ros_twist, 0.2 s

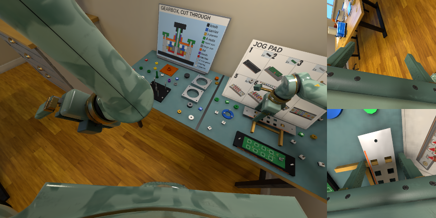R 502 -466 796, 1 1 -100, 88 -48 0, 71. L 291 242 1047, 3 85 -53, 20 -52 -83, 110. Base. Camera 158 3 1311, 56 3 -83, 5 -100 0

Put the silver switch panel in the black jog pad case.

right_twist: {linear: {x: 0.002, y: -0.001, z: 0.000}, angular: {x: 0.00, y: 0.00, z: 0.00}}
right_gripper: {position: 0.031}
left_twist: {linear: {x: 0.000, y: 0.000, z: 0.000}, angular: {x: 0.00, y: 0.00, z: 0.00}}
left_gripper: {position: 0.110}
cmd_vel: {linear: {x: 0.000, y: 0.000}, angular: {z: 0.00}}
